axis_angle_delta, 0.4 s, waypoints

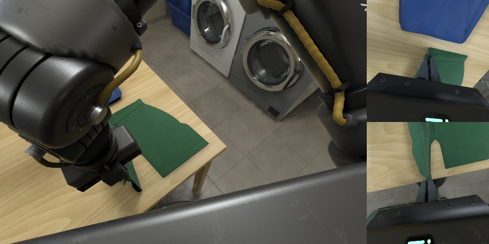R 252 91 151, 0 0 -100, 43 -90 0, 4. L 498 178 82, 0 0 -100, 43 -90 0, 4. Base. Head -12 58. Camera 118 -15 531, 52 -11 -85, -21 -98 0

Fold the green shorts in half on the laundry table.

right position: -0.1 0.2 0.0; rotation: -0.02 0.02 1.00 0.5; gripper: 0.1
left position: -0.1 0.4 0.0; rotation: -0.01 -0.07 1.00 0.4; gripper: 0.1
base: 0.0 0.0 0.0
